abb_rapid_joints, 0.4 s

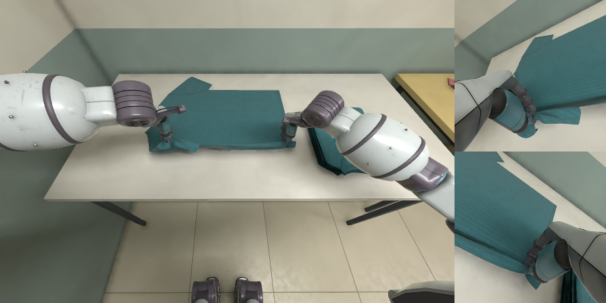R joints 54 53 -43 117 -140 80 -132, 636 -254 855, -17 0 -99, 99 0 -17, 0, tips 21 57 150, 30 68 154, 6 66 153. L joints 104 61 -97 132 46 -83 95, 577 218 942, -11 -4 -99, -94 -32 11, 0, tips 22 -53 150, 29 -70 154, 6 -66 152. Torso joints 486. Base. Head 0 56. Camera 183 0 1437, 56 0 -83, 0 -100 0
T_ROB_R: MoveAbsJ [53.7,53.1,-43.4,117.1,-140.4,80.3,-132.2], vmax, fine, tool0;
T_ROB_R: g_MoveTo 0.0;
T_ROB_R: Set_thumb [21.0,56.6,150.1];
T_ROB_R: Set_index [29.8,67.6,154.0];
T_ROB_R: Set_middle [5.6,65.8,153.2];
T_ROB_L: MoveAbsJ [103.5,61.1,-97.4,131.9,46.0,-83.3,95.0], vmax, fine, tool0;
T_ROB_L: g_MoveTo 0.0;
T_ROB_L: Set_thumb [22.4,-53.4,150.4];
T_ROB_L: Set_index [29.4,-70.5,154.3];
T_ROB_L: Set_middle [6.4,-65.8,152.4];
Set_torso [485.6];
Set_base [0.0,0.0,0.0];
Set_head [0.1,56.2];

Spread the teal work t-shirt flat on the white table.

T_ROB_R: MoveAbsJ [57.5,51.1,-43.6,113.5,-135.8,84.3,-134.8], vmax, fine, tool0;
T_ROB_R: Set_thumb [24.5,72.7,143.1];
T_ROB_R: Set_index [29.0,52.6,147.8];
T_ROB_R: Set_middle [6.1,60.8,150.8];
T_ROB_L: MoveAbsJ [107.6,60.3,-95.9,125.3,54.4,-77.4,80.8], vmax, fine, tool0;
T_ROB_L: Set_thumb [23.9,-70.1,143.3];
T_ROB_L: Set_index [29.7,-54.7,148.0];
T_ROB_L: Set_middle [6.0,-62.5,151.0];
Set_torso [484.6];
Set_base [0.2,0.0,0.0];
Set_head [0.2,56.1];
